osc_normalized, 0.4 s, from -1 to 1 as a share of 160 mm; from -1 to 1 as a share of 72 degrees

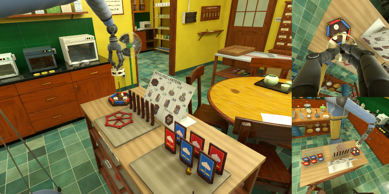R 881 71 311, -3 -5 -100, 50 -87 2, 5, tips 0 -13 176, 15 13 177, -15 15 178. Base. Camera 307 -1088 679, 52 72 -45, 80 -60 -5

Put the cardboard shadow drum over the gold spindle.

[0.042, 0.125, -0.181, 0.000, 0.000, 0.000, 0.98, 0.000, 0.000, 0.000, 0.000, -0.008, 0.000, 0.000, 0.000, 0.000, 0.000, 0.000, 0.000]
